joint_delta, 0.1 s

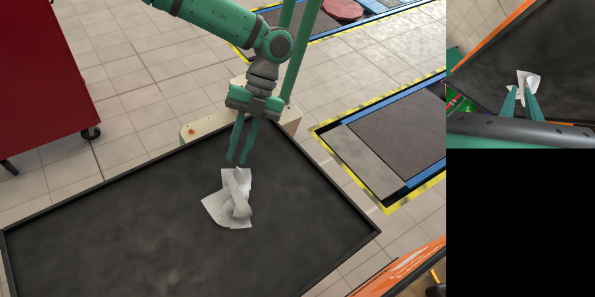R joints -32 108 -109 119 63 -81 -79, 248 579 985, 48 35 -81, -78 60 -20, 22. Camera 507 898 1583, -33 -48 -81, -87 50 6

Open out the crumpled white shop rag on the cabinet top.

R505494494501487509492500
